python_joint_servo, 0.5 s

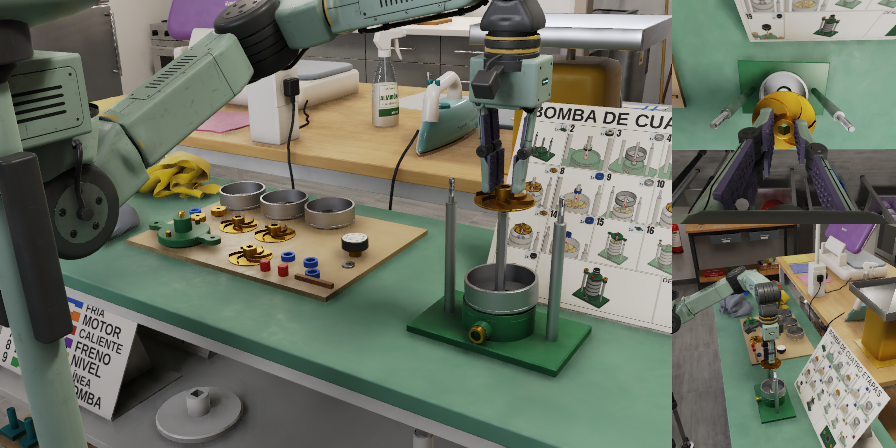R joints 1 114 82 82 67 101 93, 603 -389 224, 0 0 -100, 0 -100 0, 21. Torso joints 619. Base. Camera -210 -719 495, 75 55 -36, 58 -81 -4
arm.servo_j([0.014, 1.994, 1.428, 1.431, 1.161, 1.756, 1.630])
arm.gripper.move(0.021)
torso.move(0.619)
base.move(0.000, 0.000, 0.000)

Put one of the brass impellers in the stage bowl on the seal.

arm.servo_j([0.001, 1.972, 1.437, 1.457, 1.179, 1.737, 1.651])
arm.gripper.move(0.015)
